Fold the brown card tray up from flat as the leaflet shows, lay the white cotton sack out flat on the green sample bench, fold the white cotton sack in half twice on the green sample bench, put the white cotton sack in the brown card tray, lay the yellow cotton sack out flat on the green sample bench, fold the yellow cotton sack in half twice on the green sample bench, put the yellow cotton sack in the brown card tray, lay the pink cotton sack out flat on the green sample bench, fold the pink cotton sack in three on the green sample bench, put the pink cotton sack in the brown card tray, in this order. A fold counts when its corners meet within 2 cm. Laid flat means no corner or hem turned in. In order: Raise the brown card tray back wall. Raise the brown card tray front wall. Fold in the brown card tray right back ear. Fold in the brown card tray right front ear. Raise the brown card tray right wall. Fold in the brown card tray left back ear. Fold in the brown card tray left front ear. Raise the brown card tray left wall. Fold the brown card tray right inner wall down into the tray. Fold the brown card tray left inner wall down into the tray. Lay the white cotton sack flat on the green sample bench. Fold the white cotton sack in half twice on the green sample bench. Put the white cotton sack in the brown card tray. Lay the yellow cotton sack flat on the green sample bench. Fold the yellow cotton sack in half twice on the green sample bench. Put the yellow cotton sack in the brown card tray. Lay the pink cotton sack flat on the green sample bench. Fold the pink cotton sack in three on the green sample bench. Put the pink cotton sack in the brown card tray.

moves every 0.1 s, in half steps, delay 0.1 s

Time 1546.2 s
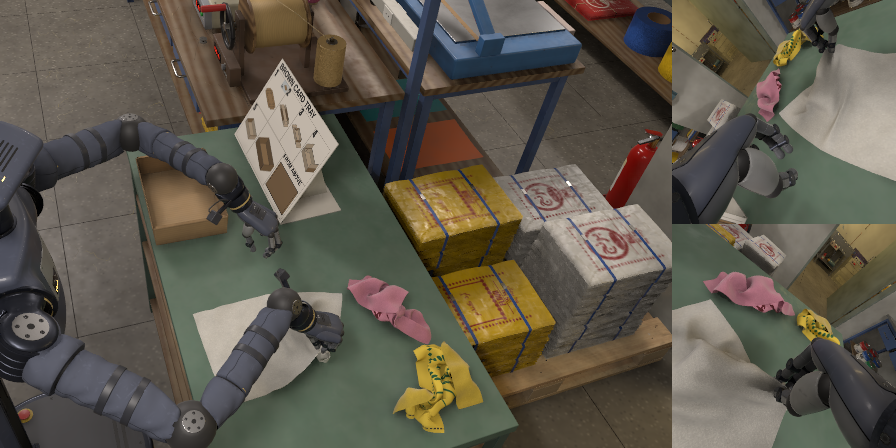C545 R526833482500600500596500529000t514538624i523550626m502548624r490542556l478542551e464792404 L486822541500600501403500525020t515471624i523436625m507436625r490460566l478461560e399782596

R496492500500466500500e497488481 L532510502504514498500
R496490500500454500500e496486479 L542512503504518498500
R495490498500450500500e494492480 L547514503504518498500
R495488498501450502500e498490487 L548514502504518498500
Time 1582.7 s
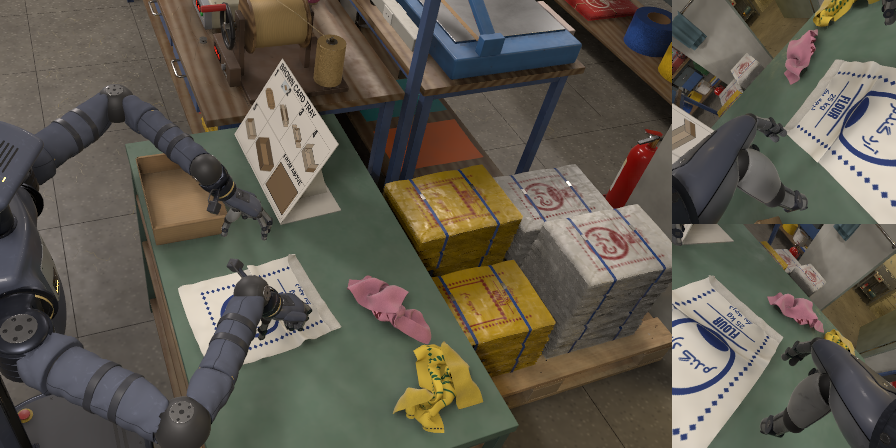C545 R502823484494600497582507557085t515497624i523597625m506597625r490541566l479539559e463770393 L475822554494600498401494487085t515503625i524403626m506403626r490460566l479461559e390766603

hold
R508504507t500509500i500491500m500491500 L509506500t500493500i500507500m500508500
R523516519502498499500t500513500i500488500m500488500 L524516499500498500500t500489500i500511500m500511500
R541528535503494496500t500513500i500488500m500488500 L544530498501496497500t500490500i500511500m500511500
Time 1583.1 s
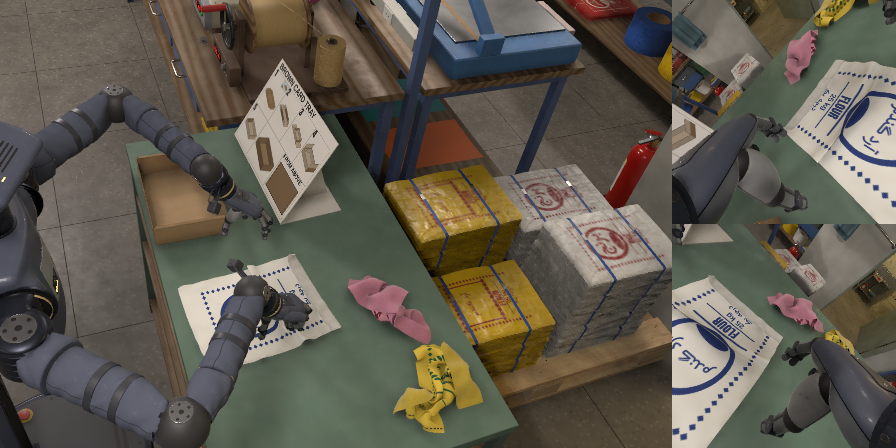C545 R502823485494600497582506557081t515499624i523595625m506595625r490541566l479539559e463770394 L475822554494600498401494487081t515501625i524405626m506405626r490460566l479461559e390766603

R559540551503490496500t500512500i500488500m500488500 L563542497502494495500t500490500i500511500m500512500
R570546558502490495500t500511500i500488500m500488500 L573548494504494494500t500490500i500511500m500512500
R572548562504490494500t500510500i500488500m500488500 L576550495503492492500t500491500i500512500m500513500
R569548561504490494500t500509500i500488500m500488500e515524578 L574548496503492492500t500491500i500513500m500513500e549526455
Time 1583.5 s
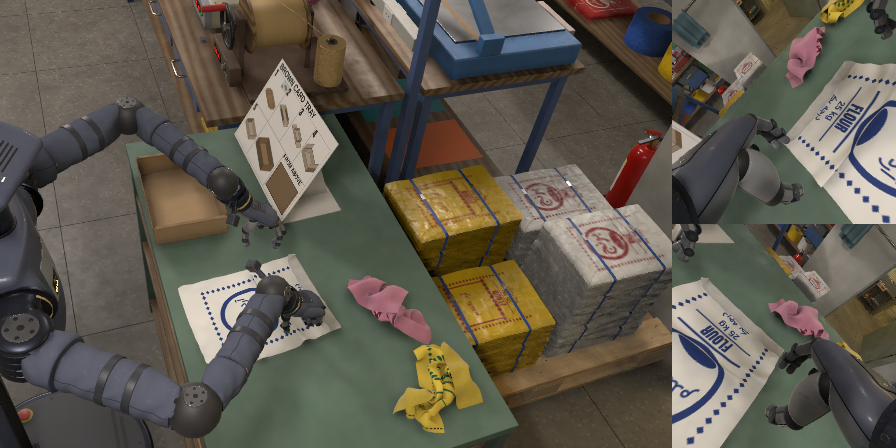C545 R514831494496600498578504562048t515515624i523578625m506578625r490541566l479539559e467775405 L488830554497600499401497484052t515488625i524420626m506421626r490460566l479461559e399771597

R568546558504492494500t500509500i500495500m500495500 L572548495503492492500t500491500i500506500m500506500e551528450
R556542548504494494500t500508500i500495500m500495500 L560544494503494492500t500490500i500507500m500505500e542530454
R536542531502496495500t500503500m500497500 L538542496t501496499i499505499m500505499e525526469
R519538515i500499500m500499500 L520536499501498497500t502483495i498512497m500511496r500500498l500500498
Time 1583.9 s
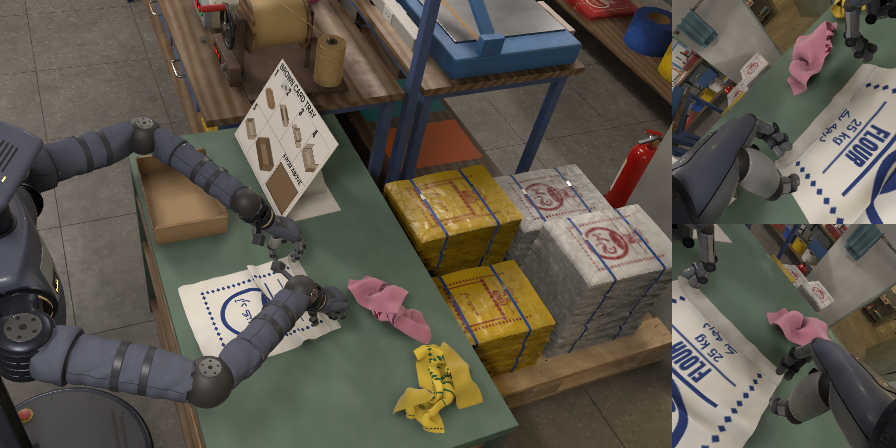C545 R528841507499600500574500567027t515526624i523568625m506568625r490541566l479539559e469781422 L503841552501600500402501478030t515477625i524432626m506432626r490460566l479461559e409777587

R505534506t501509498i500494499m500495499r500500499l500500499 L504536500t500496499i500503499m500503499r499500500l501500500
R501526502502498499500t500501500i500499500m500499500r500499500l501500500 L500528500t501485496i499506498m500505497r500500498l500500499
R500524500t501507498i500496499m500496499r500500499l500500499 L500522500t499506502i501495501m500494502r500500501l500500501
R500516500t499497501i500502501m500502501r500500501l500500501 L500514500t499506502m500495502
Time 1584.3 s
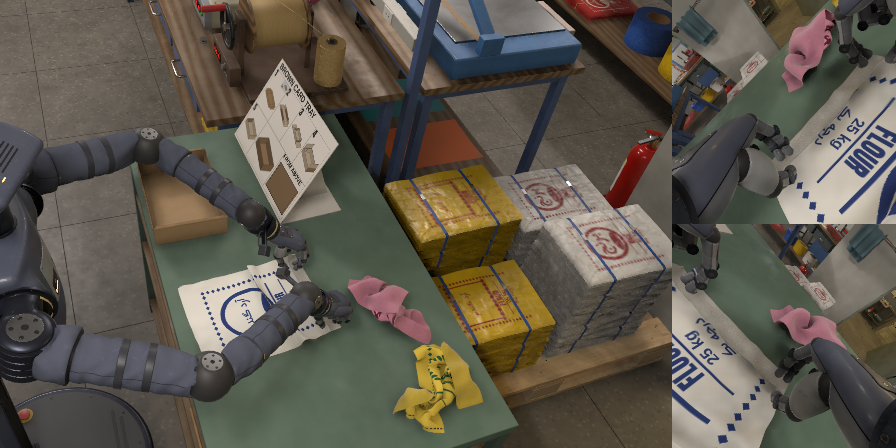C545 R531848509501600500573499568018t515531624i524564625m506564625r490541565l478539559e469785426 L506848552502600501403502478013t516467622i523440624m506439624r490460565l479461559e411782584

L500506500
Ri500502500 Li500498501
Rt500498500i500501500m500501500
hold
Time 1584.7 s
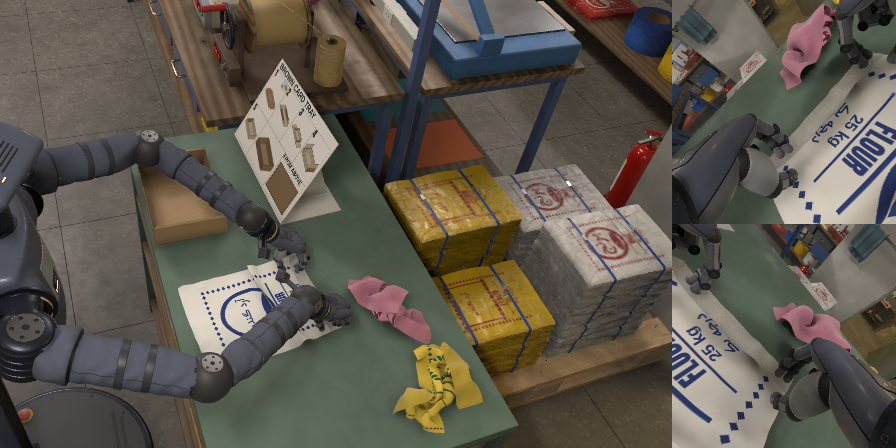C545 R531850509501600501573499568021t515529624i524565626m506565625r490540566l478539560e469786427 L506850552502600501403502477022t515471624i524435625m506435625r490460566l478461559e411783583

hold
hold
R502500499
L502500499
hold
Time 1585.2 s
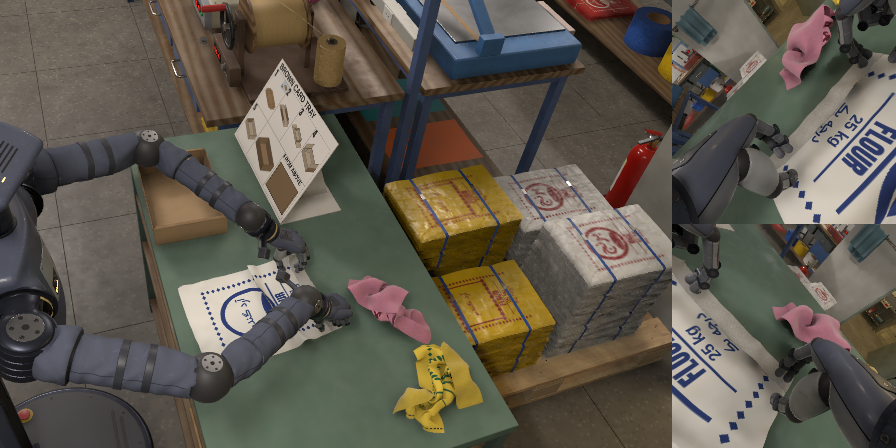C545 R531850509501600501573499568022t515528624i524565626m506565625r490540566l478539560e469786427 L506850552502600501403503477022t515472624i523435625m506435625r490460566l478461559e411783583

hold
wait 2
R500504500 L500504500
L500506500
R500504500 L500508500
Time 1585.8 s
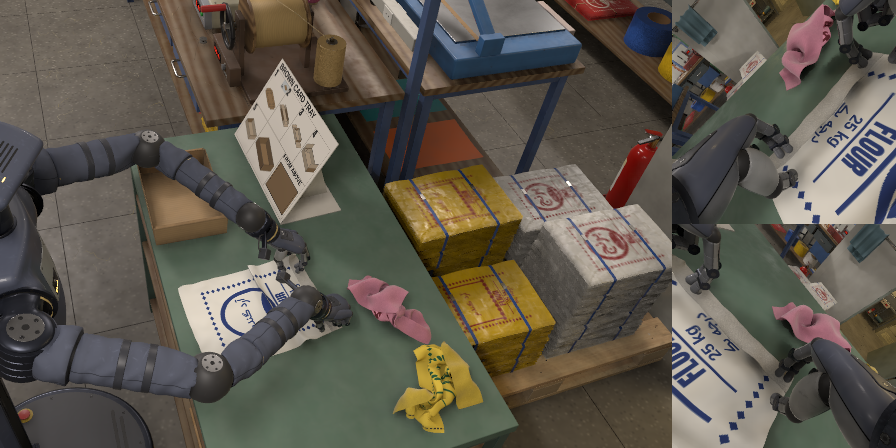C545 R531851509501600501573499568022t515528624i524565626m506565625r490540566l478539560e469787427 L506851552503600501403503477022t515472624i523435625m506435625r490460566l478461559e411783583

R500506500
hold
L500510500i501499500
Ri500501500
Lm500499500
Lt501500500
Ri501501500m500501501
Rt500497501i501504500m500504501 Lt501503500i500496500m500496500
R504506503500500500500t500489500i501514499m500514500 L504508503t501513500i500486500m500486500
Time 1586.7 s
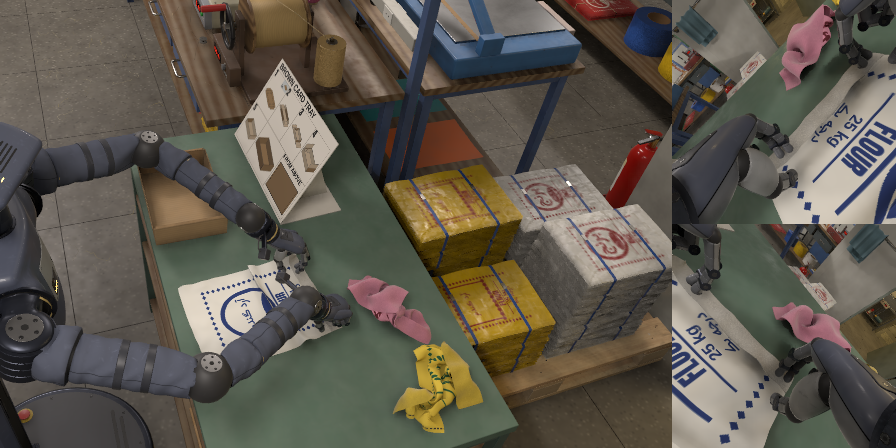C545 R531851509501600501573498568022t515528624i524565625m506565625r490540566l478539560e469787427 L506851552503600501403503477022t515472624i524435625m506435625r490460566l478461559e411783583

R508508507501502497500t500480500i500525499m500525500 L509508504t501524500i499475500m500475500
R512508510t500468499i499534497m500535498 L514508506t502535499i499465498m500466498
R513508507t501468498i499520499m500524498 L513510507t501534497i499471497m500477499
R512508505t501474497i500505501m500507500 L512510505t501525496i500492500m500494500
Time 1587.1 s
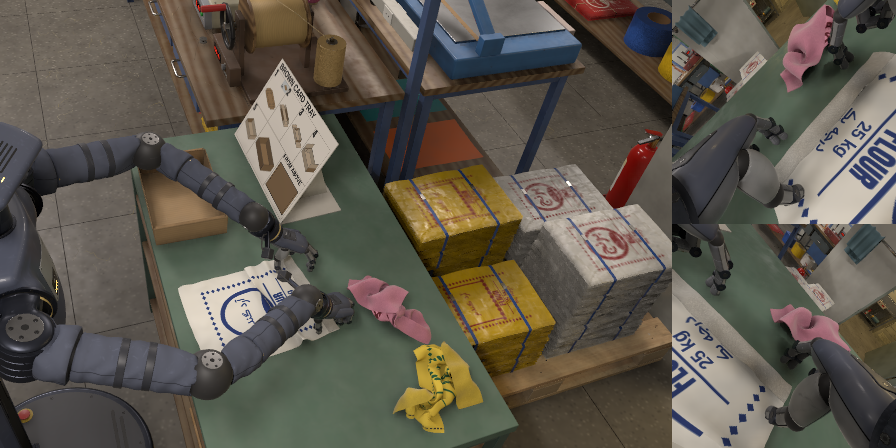C545 R533851510502600502574497568076t515505625i524596624m506595625r490540566l478539560e469787429 L508851553503600500403503477080t516499624i523404625m506404624r490460566l478461559e412783582

R512506505t500485497i500496502m500496501 L512508505i501506501m500504501
R514504506t498494498 L512504505t498505498i501509502m500506501
R513504507t498500500m500497501 L513504507t498496501
R512504510t498505501i500499500m500498501 L513506507t499487503m500502501
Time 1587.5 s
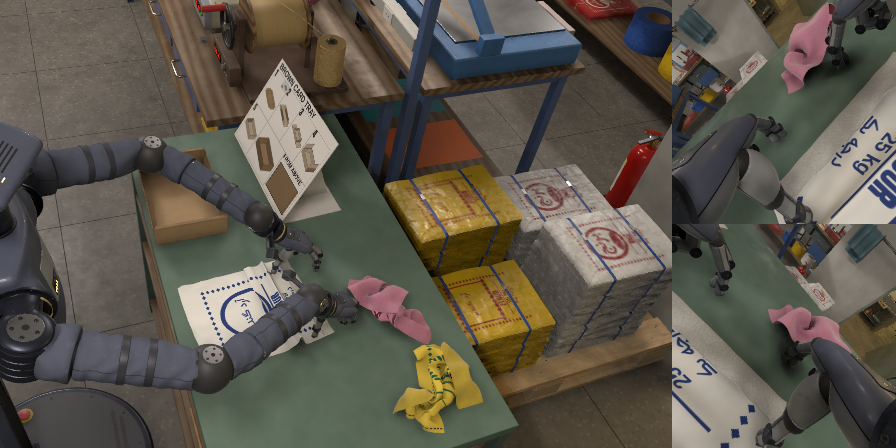C545 R536851512502600501574497568095t516485621i524595625m506595625r490540566l478539560e468788432 L511851554503600501403503478096t516516621i524405625m507406625r490460566l478461559e413784580

R513506509t499508502 L513506507t499486503
Rt500509501 L509508504t500488503
R504506503t500509501m500502500 Lt500491502m500499500
Rt501508501 Lt500491501
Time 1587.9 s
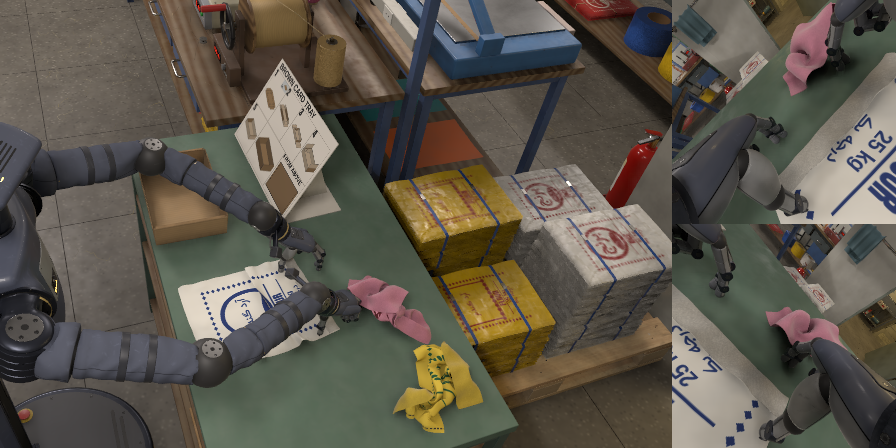C545 R537851513502600501574497568086t514493623i524594625m506593626r490540566l478539560e468788436 L513851555502600501403502478084t515505624i524406625m507407626r490460566l478461559e415785578

Rt501507501 Lm500499500
Rt501506501 Lt501492501
Rt501505501 Lt501493501
Rt501505501
Lt502493501
Rt501508501i500497500m500498500 L504508503t502492501i500502500m500502500
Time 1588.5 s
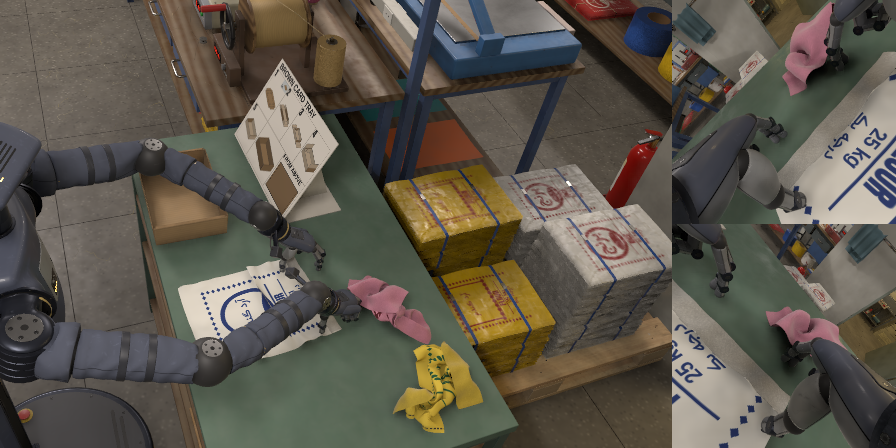C545 R537851513502600501574498568081t515498624i524594625m506594625r490540566l478539560e468788436 L513851554502600500403502477080t514501624i524406625m507406626r490460566l478461559e415785577

R503490501t501514500i500489500m500489500 L504492503t501487500i500511500m500511500
R503468501i500488500m500488500 L502470504i500512500m500512500
R491446491500500500500t500511500i500488500m500488500 L490446498501502497500t500490500i500512500m500512500
R469434478t499511500i500488500m500488500 L471436488501506502500t500490500i500512500m500512500
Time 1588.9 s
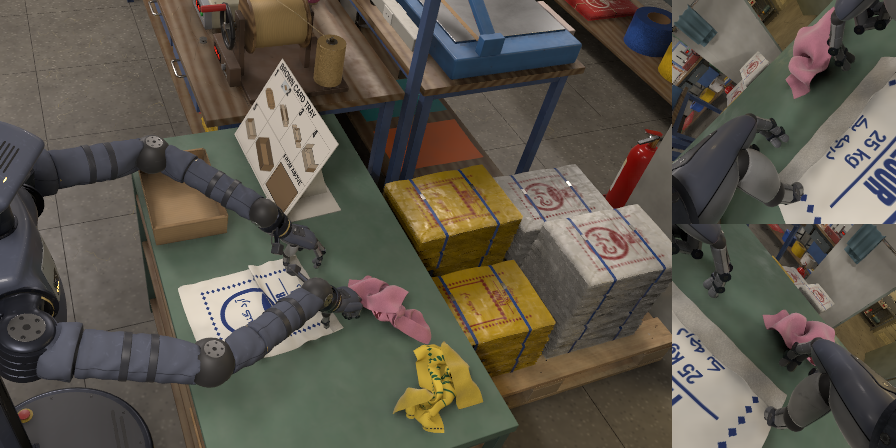C545 R537847513502600501574498568058t516511624i524583625m506584625r490540566l478539560e468787435 L513847555502600501403502478057t515489624i524416625m507416626r490460566l478461559e415783578

R443448459499502503500t499510500i500488500m500488500e507464420 L450450476500512504500t500490500i500512500m500512500e477464534
R426474443498504505500t500509500i500495500m500495500e499472406 L432474467499516507500t500491500i500505500m500506500e469472540
R418490436496506506500t500502500i500496500m500495500e492480405 L424490465500518509500t500498500i500505500m500505500e466484540
R414494436495506507500t500502500 L423494463500518509500t500497500e465486538
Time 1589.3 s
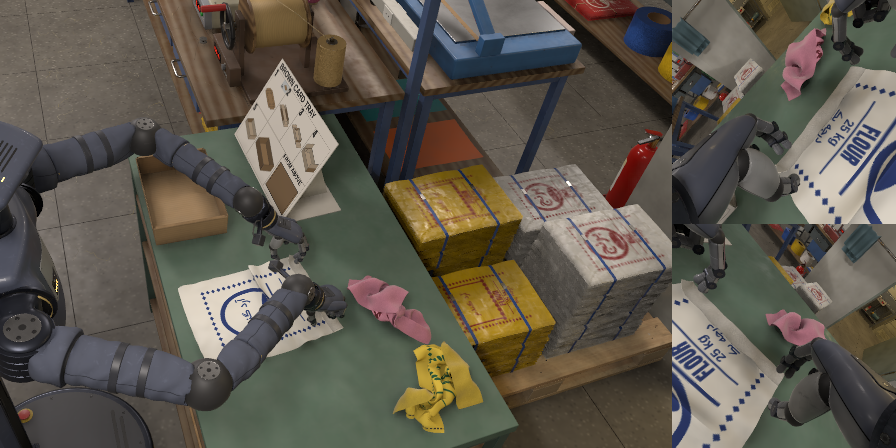C545 R524838503500600500575500566035t515522624i524572625m506573626r490540566l478539560e469780419 L501838549499600501401499487035t515478625i524428626m507428626r490460566l478461559e410776586

R413492434495504507500t500505499i500496499m500496499r500500499l501500499 L421492464500520509500t500494498i499505499m500505498
R413490434495504507500t500501500i500499500m500499500r499500500l501500500e478484421 L419490465498520510500t500499500i500501500m500501500
R414488436495504507500t501508499i500496500m500495499r500500499l500500499 L421488464498518510500t499500500
R412492437495504507500t500499500i500501500m500501500r500500501l500500501 L421492464500518509500t500502501
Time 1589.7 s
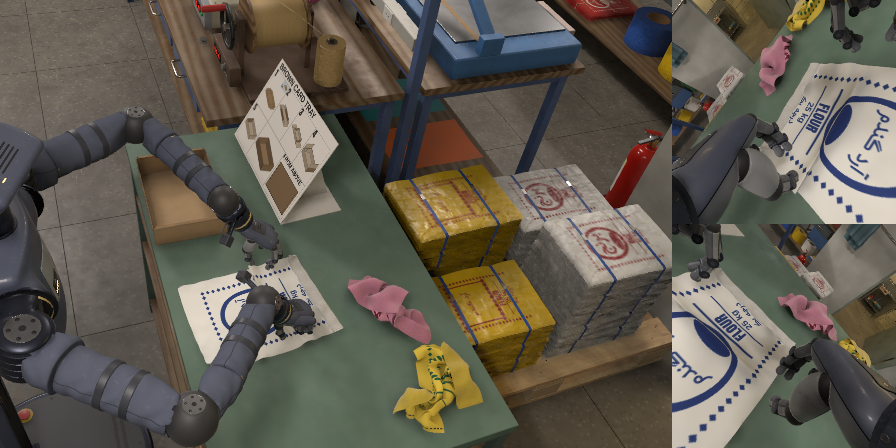C545 R505835489496600497577505563029t515525624i524569625m506569625r490540566l479539560e465777400 L484836542493600501400493501028t515475624i524431625m507432625r490460566l478461559e403773594

R414494436495504507500i500501500m500501500l500501500 L422494466500520509500
R415492435495504507500l501500500 L424492465500520509500
R414492436495504507500e464490438 L424492465500518509500
R414494436495504507500e461490441 L426490466500516509500
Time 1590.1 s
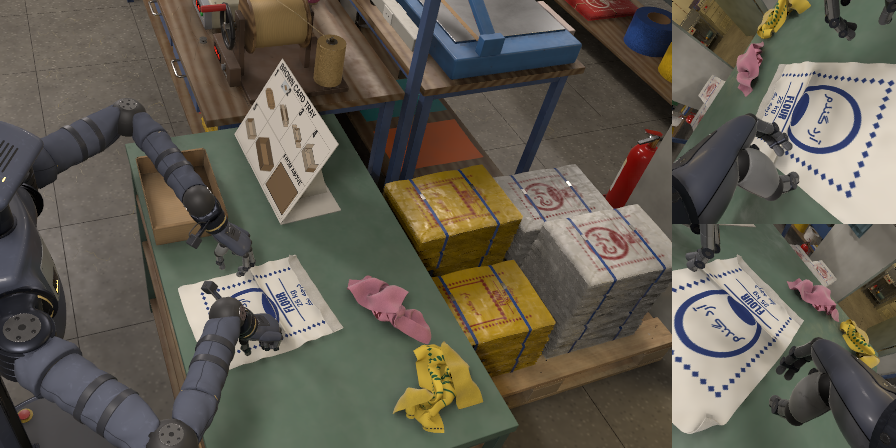C545 R489834477493600494579509561029t515525624i524569625m506569625r490540566l479539560e458775385 L468835535489599503402488513030t515476625i524431626m507431626r490460566l478461559e397772598

R416508437e456498440 L444492474499514507500
R422526439497502504500e453504443 L467496483498508505500
R437534451e460508457 L485500492500504504500
R456530466e470506468
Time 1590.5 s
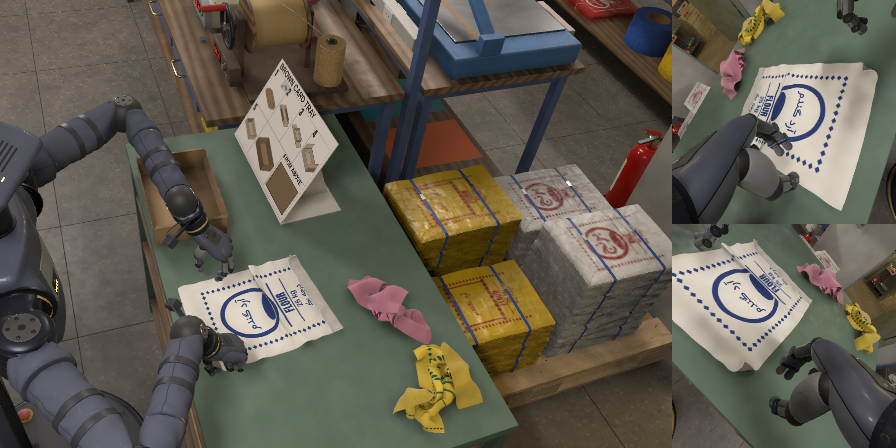C545 R469836462490599492580513558030t515524624i524569625m506569625r490540567l479539560e448775372 L456833530484599504404484523030t515476625i524431626m507431626r490460566l478461559e395770600

R474520480
hold
hold
hold
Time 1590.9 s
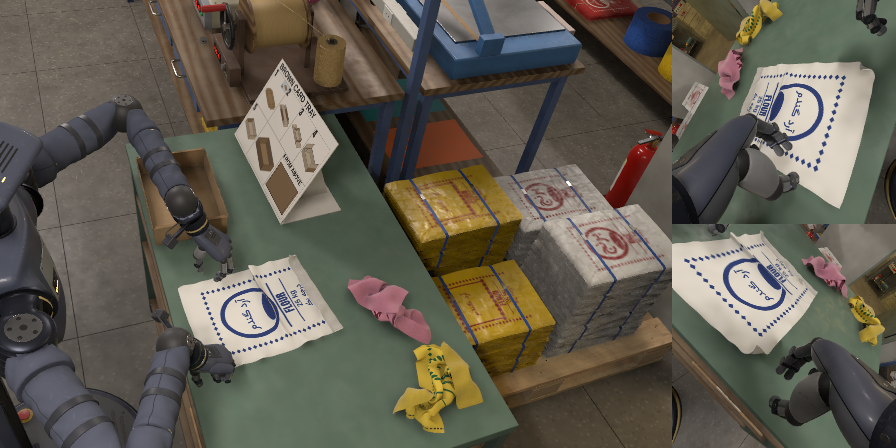C545 R464840459489599492580513558030t515524624i524569625m506569625r490540567l479539560e444776368 L455833530483599505404483524030t515476625i524431626m507431626r490460566l478461559e395770600

R501502511503500505500 L512506487496506493500
R501502524507502510500 L524510472495514485500
R501504538510504515500 L539518458494520479500
R502504548514504518500 L550522448491526473500e522526482
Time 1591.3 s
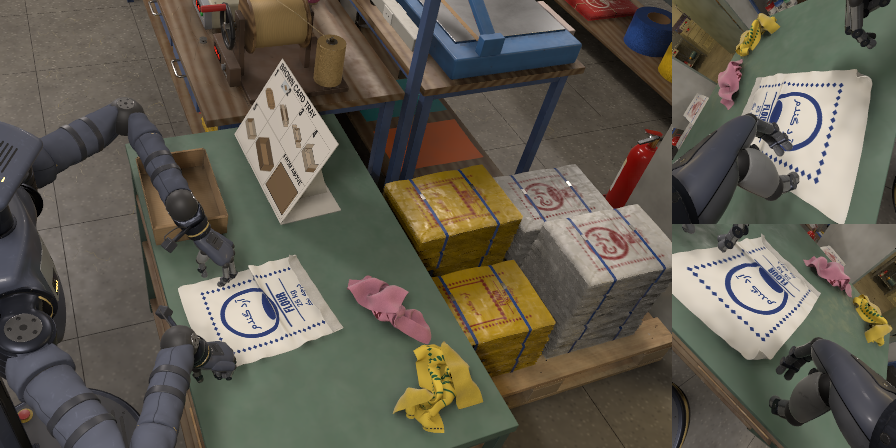C545 R464840462484599495580516558030t515524624i524569625m506569625r490540567l479539560e445776369 L459834525491600503405491531030t515476625i524431626m507431626r490460566l478461559e396772599

R502504553514504520500 L554526443489530470500
R500506552514504520500 L554526443489530470500
R500506552514506520500 L554526443489530470500
R500506549516506519500 L551526447489528470500
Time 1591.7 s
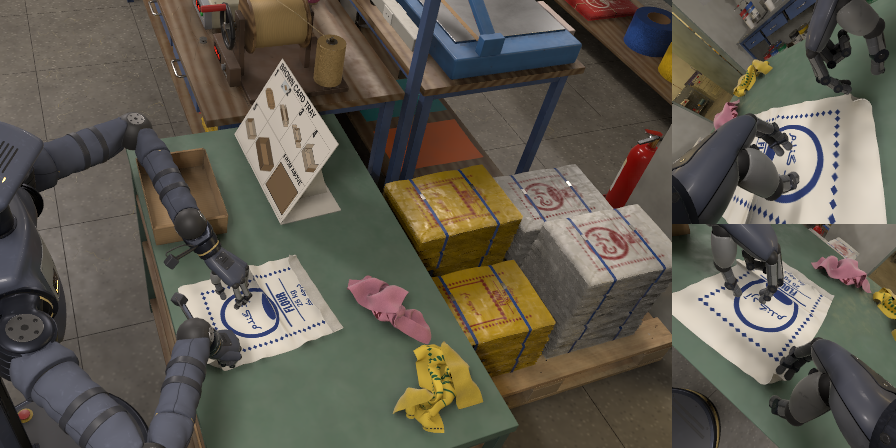C545 R464841474470595506579521558030t515524624i524569625m506569625r490540567l479539560e451778376 L472840513512599495415513550030t515476625i524431626m507431626r490460566l478461559e401780595

R501510538512504514500 L539528462491520478500
R500518522506502508500 L524530477495512485500
R500522509 L510530488
R498524501 L501530497498502496500
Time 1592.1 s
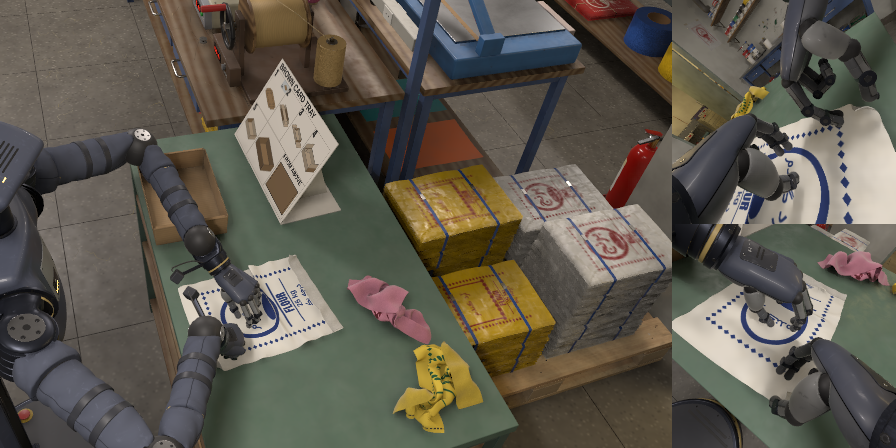C545 R464843481462591514578524557030t515524624i524569625m506569625r490540567l479539560e454781380 L479845505524596488424526560030t515476625i524431626m507431626r490460566l478461559e404788590

R499518498 L500524500
R500514500 L501518502
R500508500
L501512502
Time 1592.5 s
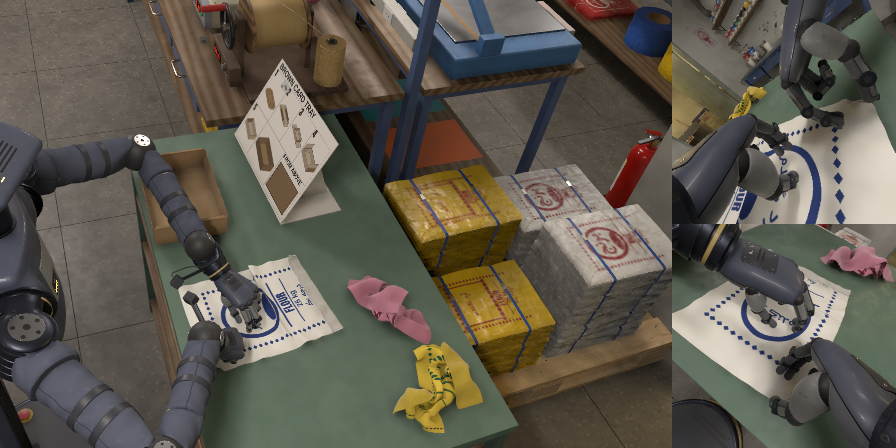C545 R463848481462591514578524557030t515524624i524569625m506569625r490540567l479539560e454783381 L480849505526596487426528561028t515474624i524431626m507431626r490460566l478461559e403792589

hold
Lt500503501
hold
Lt500504501
R503500501 Lt500505501
Re503490501
hold
R503500501 Lt500506501
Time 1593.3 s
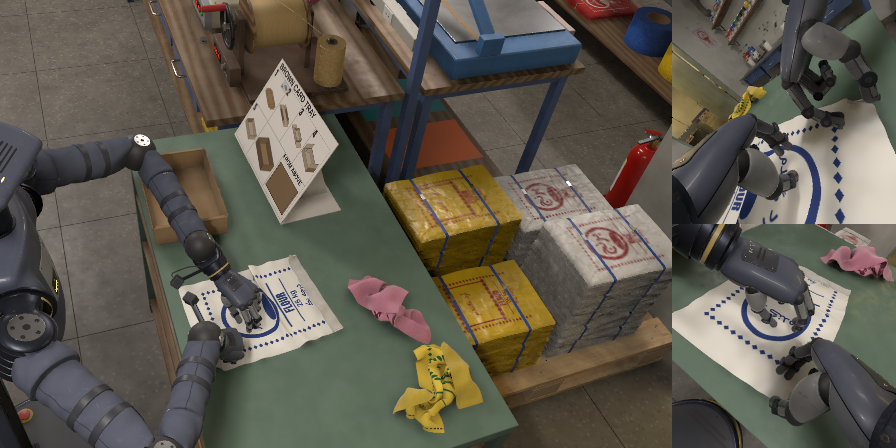C545 R463848481462591514578524557030t515524624i524569625m506569625r490540567l479539560e455782381 L480849505526596487426528561028t515474624i524431626m507431626r490460566l478461559e404792589

R503502501501500502500
hold
R501500497 Lt500507501
R499500494
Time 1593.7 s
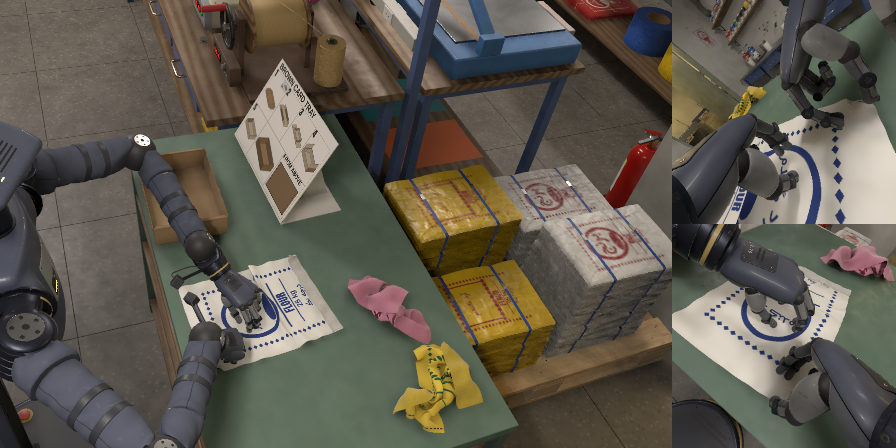C545 R464848481461591514578524557030t515524624i524569625m506569625r490540567l479539560e455782381 L480849505526596487426528561028t515474624i524431626m507431626r490460566l478461559e404792589

R497500490
R495502485
R494502480 Lt500507501
R494502480
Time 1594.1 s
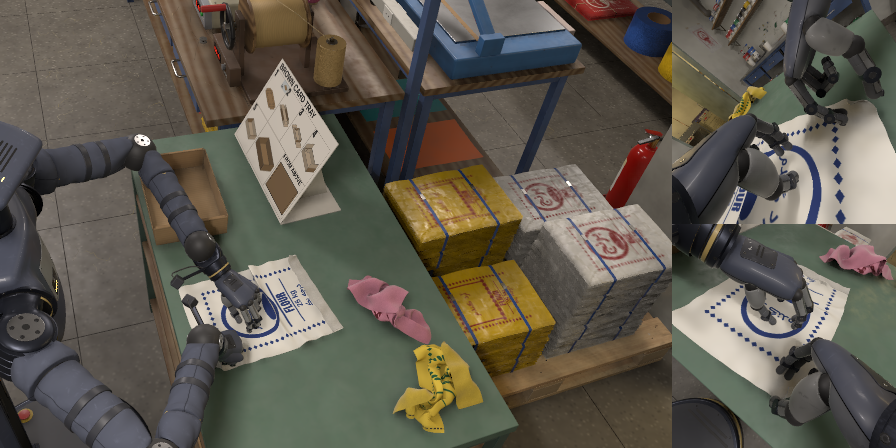C545 R463848479461591514578524557030t515524624i524569625m506569625r490540567l479539560e453782379 L480849505526596487426528561029t515474624i524431626m507431626r490460566l478461559e404792589

R494500480 Lt500508501
R494500480
R494502480
R494502480
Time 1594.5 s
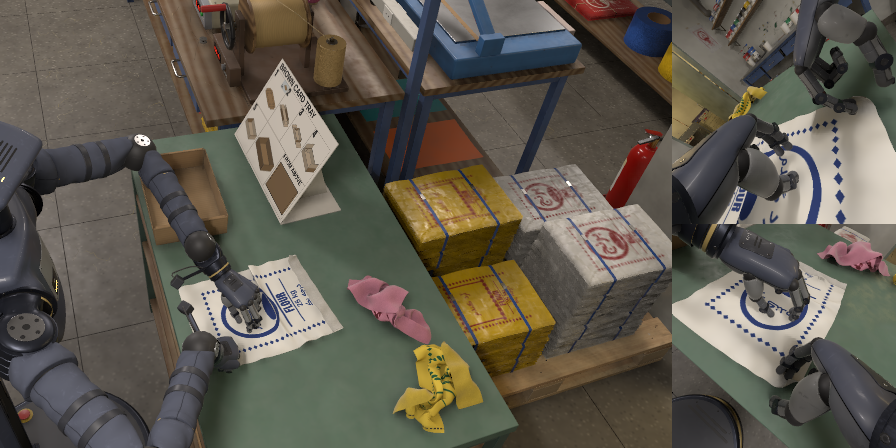C545 R461848475461591515578524557030t515524624i524569625m506569625r490540567l479539560e450781375 L480849504526596487426528561029t515475624i524431626m507431626r490460566l478461559e404792589

R494500480 Lt500508501
R494500480
R494500480
R494500480 Lt500509501
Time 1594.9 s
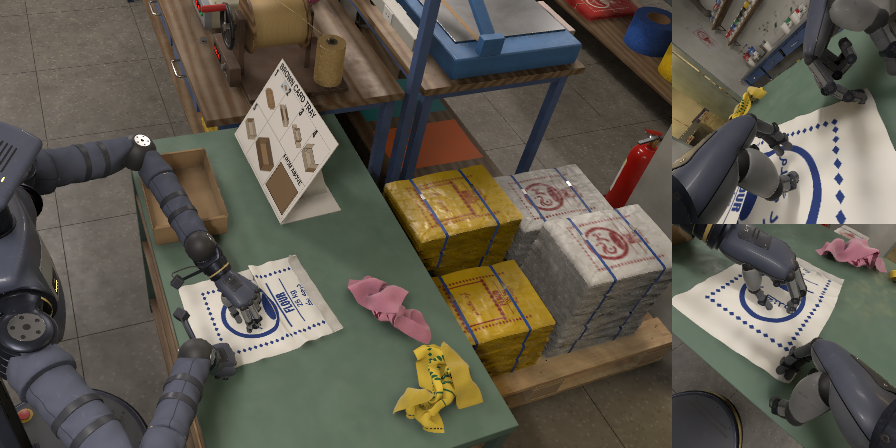C545 R460848471461591515578524557030t515524624i524569625m506569625r490540567l479539560e447780371 L480849504526596487426528561029t515475624i524431626m507431626r490460566l478461559e404792589

R495490482
R496476484
R502466486495498496500
R506466486489496488500
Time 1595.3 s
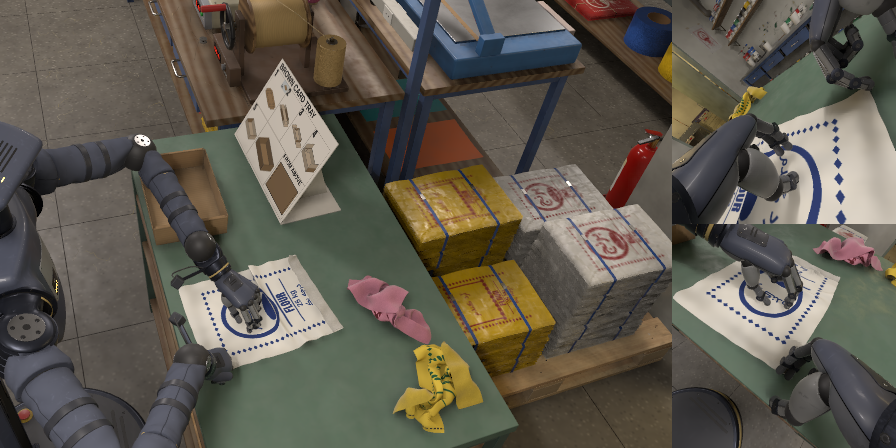C545 R458845466461591515578524557030t515524624i524569625m506569625r490540567l479539560e443778367 L480849504526596487426528561030t515475624i524431626m507431626r490460566l478461559e404792589

R511474483485494479500
R519486479477494469500
R521496480475494468500
R517498485480494474500
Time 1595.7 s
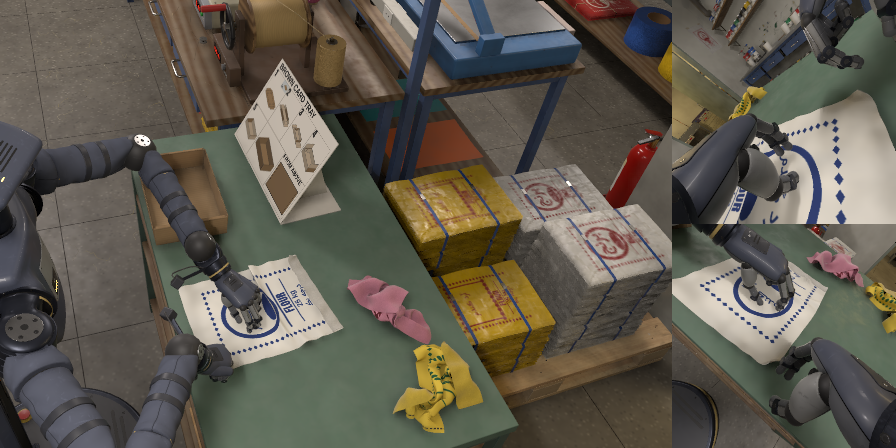C545 R461840461476597502580518558030t515524624i524569625m506569625r490540567l479539560e442776366 L480849504526596487426528561030t515475624i524431626m507431626r490460566l478461559e404792589

R512500492487496484500
R505500497
Lt500509502
hold
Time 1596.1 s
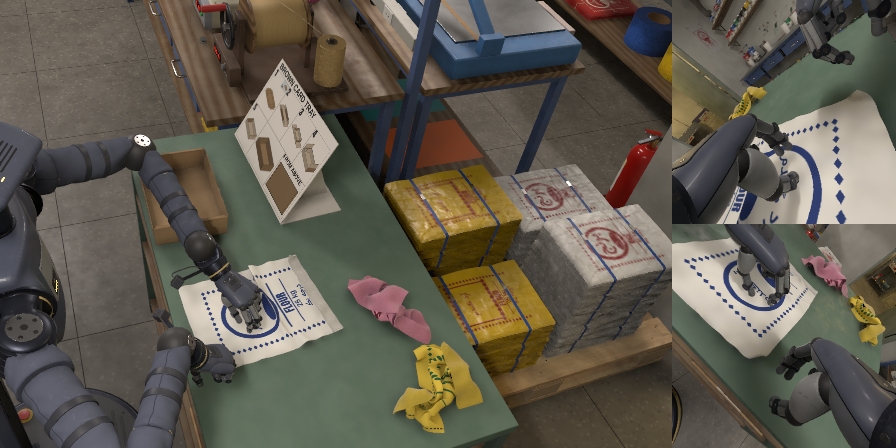C545 R464840459489599492580514558030t515524624i524569625m506569625r490540567l479539560e444777368 L480849504526596487426528561030t515475624i524431626m507431626r490460566l478461559e404792589

hold
hold
Lt500510501
R500502500
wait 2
R501502502 L497514504
hold
R502500504501500502500
R500500518506502508500
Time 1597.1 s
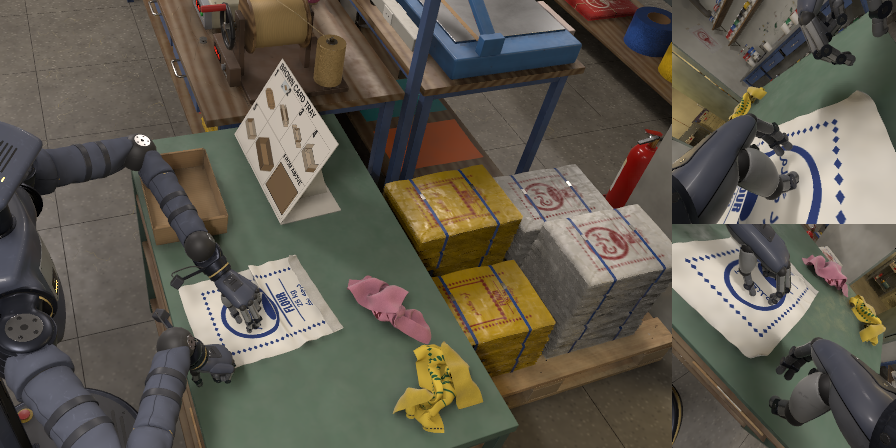C545 R464840459489599492580514558030t515524624i524569625m506569625r490540567l479539560e444777368 L480849504526596487426529561029t515475625i524431626m507431626r490460566l478461559e404792589

R500500536513504516500
R500498556521506528500
R500500570524508535500e530502532
R500510561522506529500 Lt500511501
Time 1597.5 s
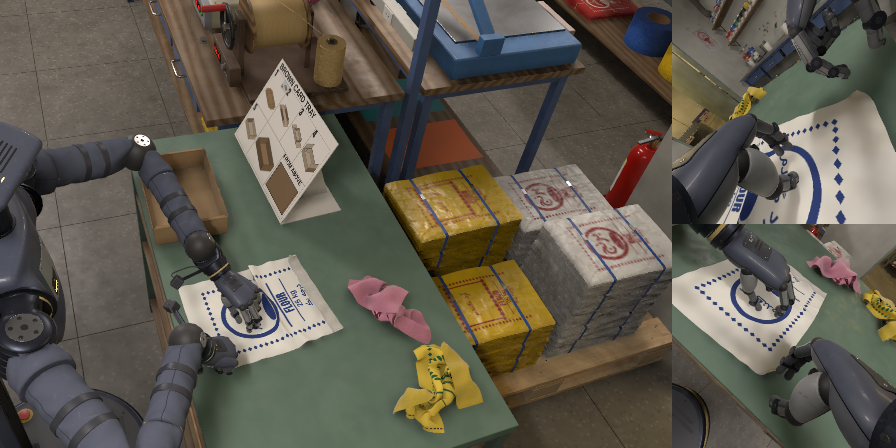C545 R463840468473596504579520557030t515524624i524569625m506569625r490540567l479539560e447778371 L480849504526596487426529561029t515475625i524431626m507431626r490460566l478461559e404792589

R499520543515504521500 Lt500511500
R498528519
R498530501504502503500
R495524491 Lt500511501
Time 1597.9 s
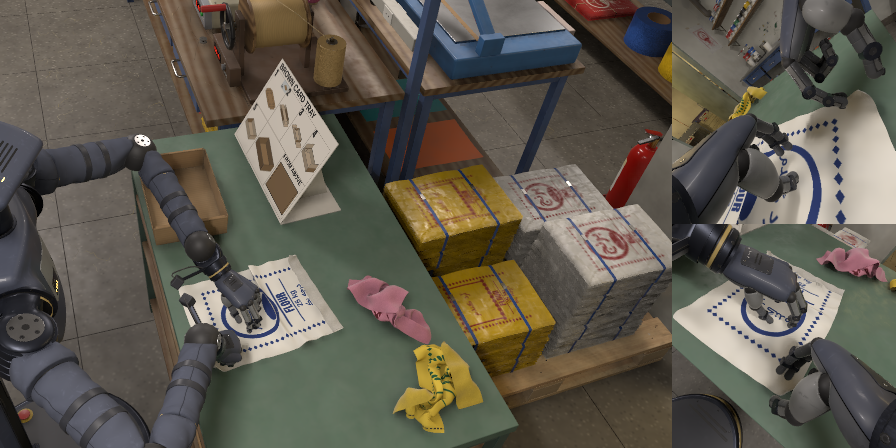C545 R462844476461591513578525558030t515524624i524569625m506569625r490540567l479539560e451780376 L480849504526596487426528561030t515476624i524431626m507431626r490460566l478461559e404792589

R495512487
R495506485
R495506485 Lt500511502
R495506487
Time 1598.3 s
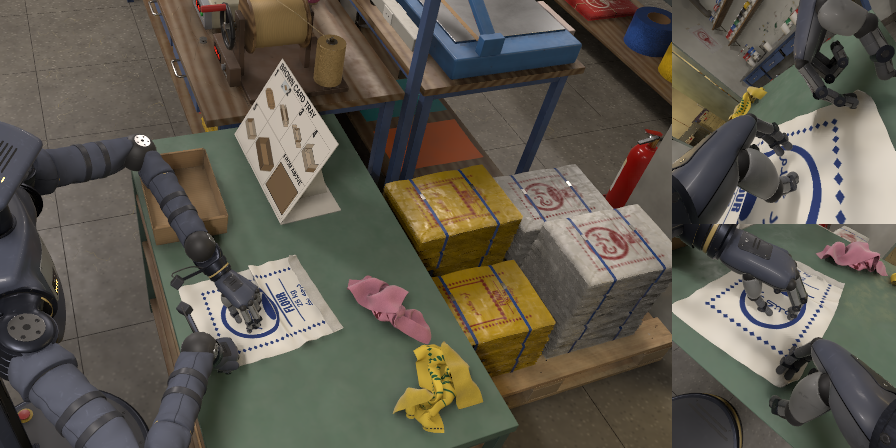C545 R461847473461591514578524557030t515524624i524569625m506569625r490540567l479539560e449781374 L480849504526596487426529561030t515476624i524431626m507431626r490460566l478461559e404792589

R496508488
R497508490
R497508490
R498508492
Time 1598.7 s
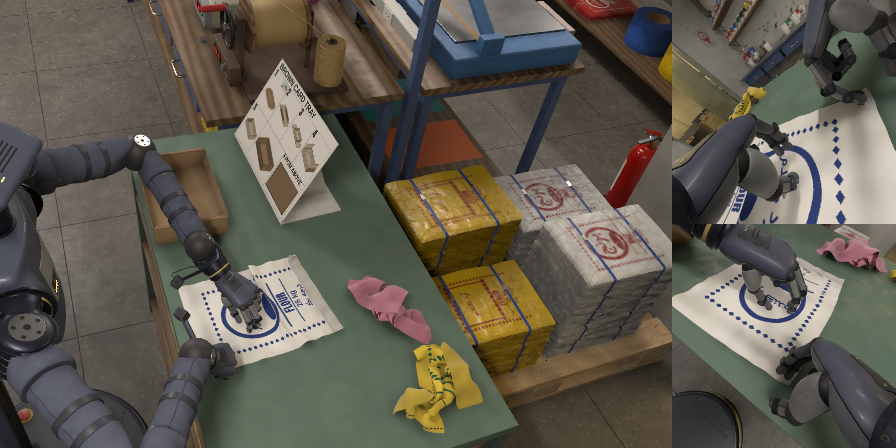C545 R460848471461591514578524557030t515524624i524569625m506569625r490540567l479539560e447781372 L480849504526596487426529561030t515476624i524431626m507431626r490460566l478461559e404792589

R497506495
Lt501510502
hold
hold
hold
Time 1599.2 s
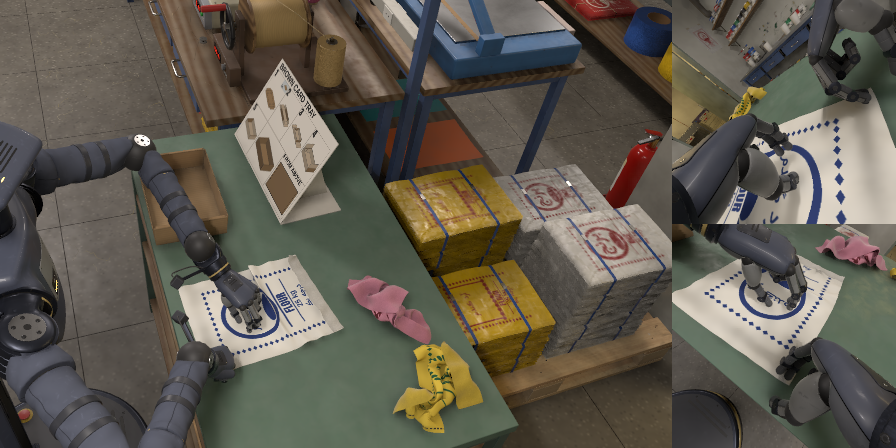C545 R459849470461591514578524557030t515524624i524569625m506569625r490540567l479539560e446781371 L480849504526596487426529561030t515475625i524431626m507431626r490460566l478461559e404792589

Lt501511501
hold
Rm500501501
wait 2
R501502497
R499502494 Lt501511501
R496500488 Lt501511500
R495498485
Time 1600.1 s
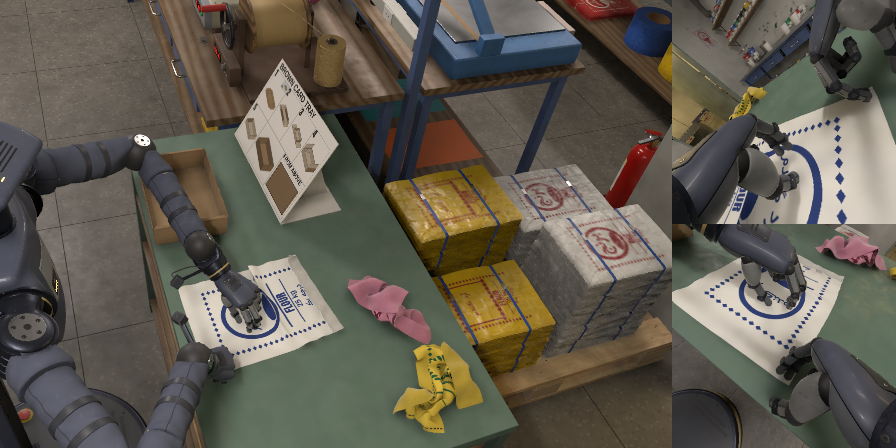C545 R459849469461591514578524557030t515524624i524569625m506569625r490540567l479539560e446781370 L480849504526596487426529561030t515475625i524431626m507431626r490460566l478461559e404792589

R496486484m500501500
R496472484499500498500
R503464483494498492500
R509466482487496484500m500499499
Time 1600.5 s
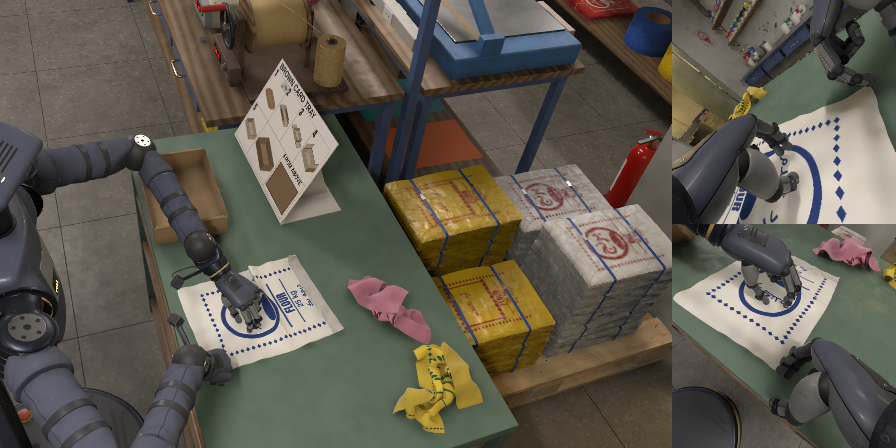C545 R458845465463592514579524557031t515524624i524569625m506570626r490540567l479539560e442779367 L480849504526596487426529561030t515476624i524431626m507431626r490460566l478461559e404792589

R518476482480494474500 Lt501510502
R520488483475492468500m500499500 Lt501509502
R520492486478492471500
R515496490485494479500
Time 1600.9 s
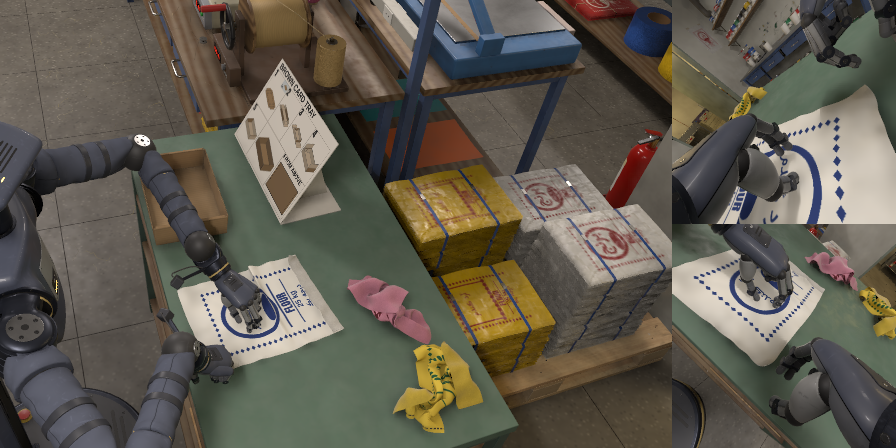C545 R462840460481598498580516558030t515524624i524569625m506569625r490540567l479539560e443777367 L480849504526596487426529561030t515476624i524431626m507431626r490460566l478461559e404792589

R508498494490498489500
Lt501509501
hold
hold
R498500514505502506500
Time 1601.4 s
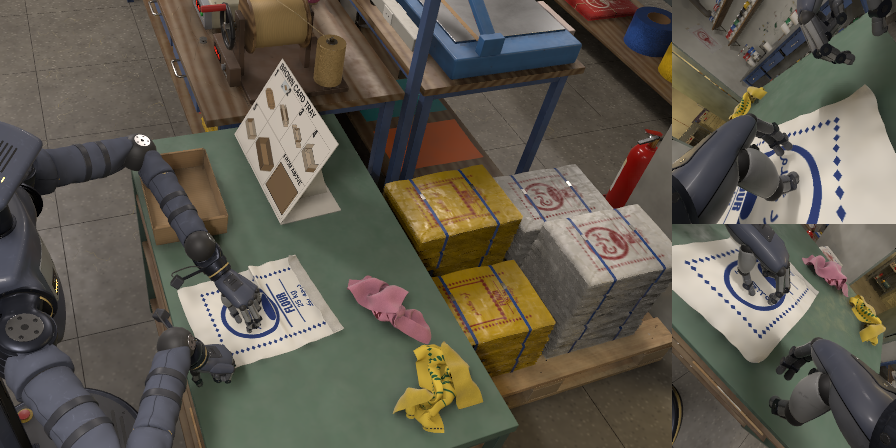C545 R464840459489599492580514558030t515524624i524569625m506569625r490540567l479539560e444777368 L480849504526596487426528561030t515476624i524431626m507431626r490460566l478461559e404792589

R497500529513504516500
R495500543520504526500e514498513
R495500552523506531500
R495504547522508529500
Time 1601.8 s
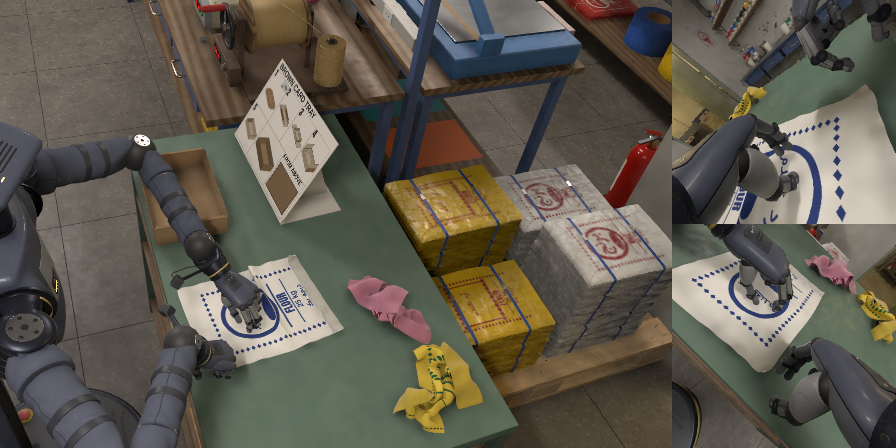C545 R463840464478597501579518558030t515524624i524569625m506569625r490540567l479539560e446777370 L480849504526596487426528561030t515476624i524431626m507431626r490460566l478461559e404792589

R495514539519506524500
R496526518 Lt500508502
R498530501503502505500
R496526493501500502500 Lt500508501
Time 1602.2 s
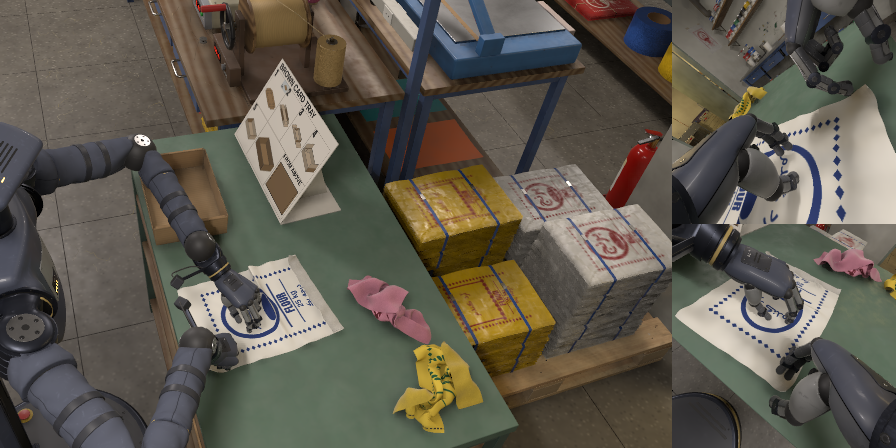C545 R461842473462591514578524557030t515524624i524569625m506569625r490540567l479539560e448779373 L480849504526596487426528561030t515476624i524431626m507431626r490460566l478461559e404792589

R497518490
R498514487
R499510489
R498510492
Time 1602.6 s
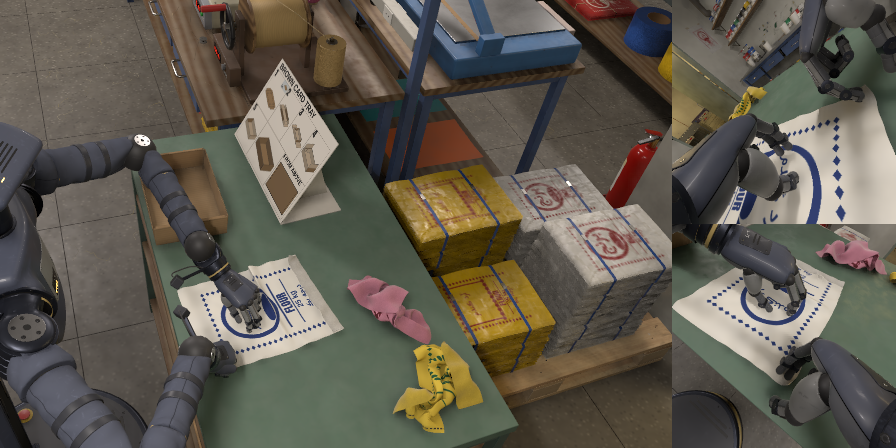C545 R460847471461591514578524558030t515524624i524569625m506569625r490540567l479539560e447781371 L480849504526596487426528561030t515475624i524431626m507431626r490460566l478461559e404792589

R499510494 Lt501508501
R500510496
R499508498
R500504500
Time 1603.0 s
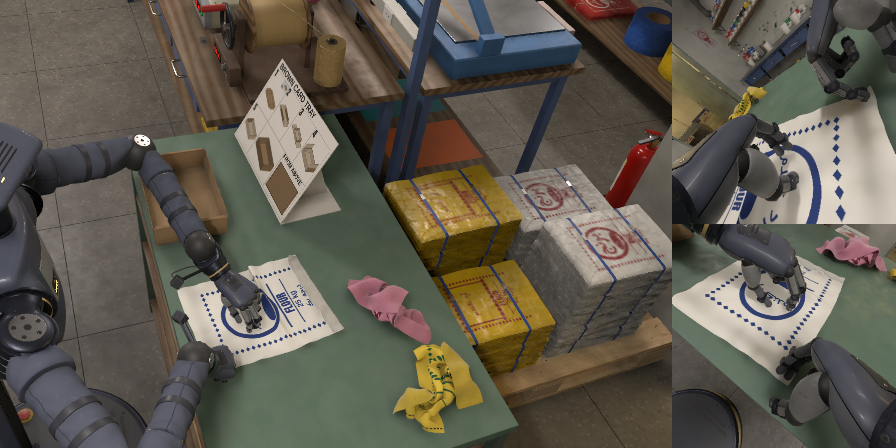C545 R460848469461591514578524558030t515524624i524569625m506569625r490540567l479539560e446781370 L480849504526596487426528561030t515475624i524431626m507431626r490460566l478461559e404792589

Rm500501500
hold
hold
hold
hold
hold
hold
Rm500502501
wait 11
Rm500502501 Lt502508502
hold
hold
hold
hold
hold
Lt501509501
hold
hold
hold
Rm500503501
Lt501509500
hold
hold
